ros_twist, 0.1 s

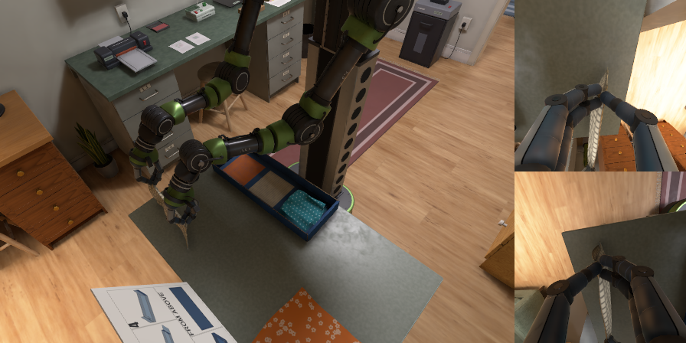R 713 -98 135, 13 0 -99, -99 2 -13, 0, tips 0 -6 146, 12 7 147, -12 6 147. L 712 116 134, 13 1 -99, 99 3 13, 0, tips 0 8 144, 12 -6 145, -12 -4 147. Base. Camera 828 678 950, -38 -52 -77, -75 65 -7

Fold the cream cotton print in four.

right_twist: {linear: {x: 0.000, y: 0.000, z: 0.000}, angular: {x: 0.00, y: 0.00, z: 0.00}}
right_gripper: {position: 0.000}
right_thumb: {thumb_x: 0.000, thumb_y: 0.000, thumb_z: 0.000}
right_index: {index_x: 0.000, index_y: 0.000, index_z: 0.000}
right_middle: {middle_x: 0.000, middle_y: 0.000, middle_z: 0.000}
left_twist: {linear: {x: 0.000, y: 0.000, z: 0.000}, angular: {x: 0.00, y: 0.00, z: 0.00}}
left_gripper: {position: 0.000}
left_thumb: {thumb_x: 0.000, thumb_y: 0.000, thumb_z: 0.000}
left_index: {index_x: 0.000, index_y: 0.000, index_z: 0.000}
left_middle: {middle_x: 0.000, middle_y: 0.000, middle_z: 0.000}
cmd_vel: {linear: {x: 0.000, y: 0.000}, angular: {z: 0.00}}
